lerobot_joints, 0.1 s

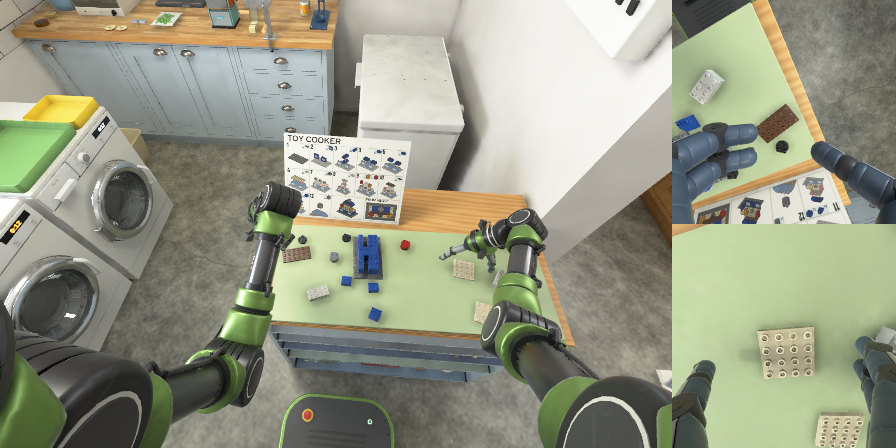R joints 24 28 54 38 -94 73, 591 -371 58, 0 0 -100, -14 -99 0, 126, tips 0 -75 146, 12 74 147, -12 74 147. L joints -7 9 103 -36 -94 -120, 543 226 185, 0 0 -100, 49 87 0, 44, tips 0 31 129, 12 -30 130, -12 -30 131. Torso joints 818. Base. Camera 106 5 932, 56 5 -83, 9 -100 0
{"right_j1.pos": 23.8, "right_j2.pos": 28.1, "right_j3.pos": 53.9, "right_j4.pos": 38.4, "right_j5.pos": -93.6, "right_j6.pos": 72.9, "right_grip.pos": 100, "right_thumb_x.pos": 0.0, "right_thumb_y.pos": -75.1, "right_thumb_z.pos": 145.6, "right_index_x.pos": 11.5, "right_index_y.pos": 73.8, "right_index_z.pos": 146.7, "right_middle_x.pos": -11.5, "right_middle_y.pos": 73.7, "right_middle_z.pos": 146.7, "left_j1.pos": -7.4, "left_j2.pos": 9.2, "left_j3.pos": 103.0, "left_j4.pos": -36.5, "left_j5.pos": -93.8, "left_j6.pos": -120.4, "left_grip.pos": 35, "left_thumb_x.pos": 0.0, "left_thumb_y.pos": 31.1, "left_thumb_z.pos": 129.5, "left_index_x.pos": 11.5, "left_index_y.pos": -29.6, "left_index_z.pos": 130.4, "left_middle_x.pos": -11.5, "left_middle_y.pos": -29.7, "left_middle_z.pos": 130.6, "t1.pos": 818.2, "forward.pos": 0.0, "left.pos": 0.0, "turn_left.pos": 0.0}

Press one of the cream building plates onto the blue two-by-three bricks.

{"right_j1.pos": 24.0, "right_j2.pos": 27.2, "right_j3.pos": 55.3, "right_j4.pos": 39.0, "right_j5.pos": -92.1, "right_j6.pos": 75.5, "right_grip.pos": 91, "right_thumb_x.pos": 0.0, "right_thumb_y.pos": -65.1, "right_thumb_z.pos": 145.6, "right_index_x.pos": 11.5, "right_index_y.pos": 63.8, "right_index_z.pos": 146.7, "right_middle_x.pos": -11.5, "right_middle_y.pos": 63.7, "right_middle_z.pos": 146.7, "left_j1.pos": -7.4, "left_j2.pos": 9.2, "left_j3.pos": 103.0, "left_j4.pos": -36.5, "left_j5.pos": -93.8, "left_j6.pos": -120.4, "left_grip.pos": 35, "left_thumb_x.pos": 0.0, "left_thumb_y.pos": 31.3, "left_thumb_z.pos": 129.5, "left_index_x.pos": 11.5, "left_index_y.pos": -29.7, "left_index_z.pos": 130.3, "left_middle_x.pos": -11.5, "left_middle_y.pos": -29.6, "left_middle_z.pos": 130.4, "t1.pos": 818.1, "forward.pos": -0.1, "left.pos": 0.0, "turn_left.pos": 0.0}
